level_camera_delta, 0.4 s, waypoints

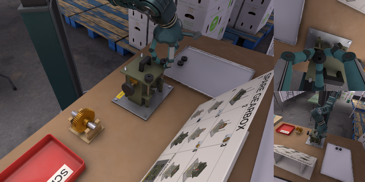R 105 407 564, 0 100 0, -75 0 -66, 24, tips 0 -20 151, 18 10 152, -17 10 152. Base. Camera 571, 1 70 71, 100 -1 0

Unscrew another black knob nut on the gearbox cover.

R499500501500501500503t500498500i501500500m498501500 B500500500
